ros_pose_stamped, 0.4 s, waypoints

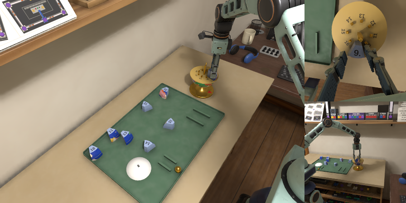R 498 -389 153, -1 0 -100, 44 -90 -1, 46. Base. Camera 198 425 791, 45 -53 -72, -78 -63 -3
pose: {position: {x: 0.4977, y: -0.3887, z: 0.1535}, orientation: {x: -0.974, y: -0.228, z: 0.005, w: 0.002}}
gripper: {position: 0.0464}
base: {forward: 0.0000, left: 0.0000, turn_left: 0.000}

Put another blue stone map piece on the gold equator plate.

pose: {position: {x: 0.4977, y: -0.3887, z: 0.1626}, orientation: {x: -0.974, y: -0.228, z: 0.005, w: 0.002}}
gripper: {position: 0.0505}
base: {forward: 0.0002, left: 0.0000, turn_left: 0.001}
